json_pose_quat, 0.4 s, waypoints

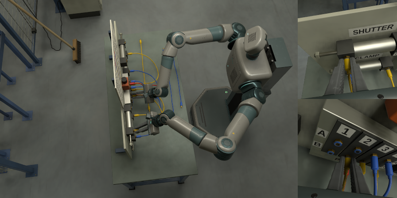R 791 32 979, 70 -27 -66, 0 -93 38, 14. L 790 330 1136, 70 0 -71, 0 -100 0, 14. Base. Camera 707 783 2715, -1 -38 -93, -99 11 -4
{"right": {"position": [0.791, 0.032, 0.979], "rotation": [0.177, 0.908, 0.073, 0.372], "gripper": 0.014}, "left": {"position": [0.790, 0.330, 1.136], "rotation": [0.000, -0.925, 0.001, -0.381], "gripper": 0.014}, "base": [0.000, 0.000, 0.000]}

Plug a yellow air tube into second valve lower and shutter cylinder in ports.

{"right": {"position": [0.792, 0.032, 0.978], "rotation": [0.174, 0.905, 0.075, 0.381], "gripper": 0.000}, "left": {"position": [0.791, 0.330, 1.135], "rotation": [0.000, -0.921, 0.002, -0.389], "gripper": 0.000}}
